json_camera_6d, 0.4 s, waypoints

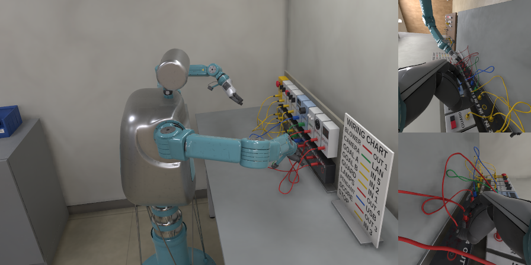R 440 125 1547, 72 59 35, -9 -43 90, 8, tips 18 30 107, 18 64 108, 6 43 74. L 220 -151 1851, 73 59 35, -9 -43 90, 11, tips 17 -28 107, 17 -66 108, 6 -43 75. Base. Camera 921, -9 -89 -44
{"right": {"position": [0.440, 0.125, 1.547], "rotation": [-0.685, 0.681, 0.261, -0.087, -0.431, 0.898], "gripper": 0.008, "thumb": [0.018, 0.030, 0.107], "index": [0.018, 0.064, 0.108], "middle": [0.006, 0.043, 0.074]}, "left": {"position": [0.220, -0.151, 1.851], "rotation": [-0.682, 0.683, 0.262, -0.087, -0.431, 0.898], "gripper": 0.011, "thumb": [0.017, -0.028, 0.107], "index": [0.017, -0.066, 0.108], "middle": [0.006, -0.043, 0.075]}, "base": [0.000, 0.000, 0.000]}

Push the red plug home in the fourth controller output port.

{"right": {"position": [0.482, 0.142, 1.559], "rotation": [-0.678, 0.687, 0.263, -0.086, -0.429, 0.899], "gripper": 0.008, "thumb": [0.018, 0.030, 0.106], "index": [0.018, 0.063, 0.107], "middle": [0.006, 0.043, 0.074]}, "left": {"position": [0.220, -0.152, 1.851], "rotation": [-0.681, 0.683, 0.262, -0.086, -0.430, 0.899], "gripper": 0.011, "thumb": [0.017, -0.027, 0.107], "index": [0.017, -0.066, 0.108], "middle": [0.006, -0.043, 0.075]}, "base": [0.000, 0.000, 0.000]}
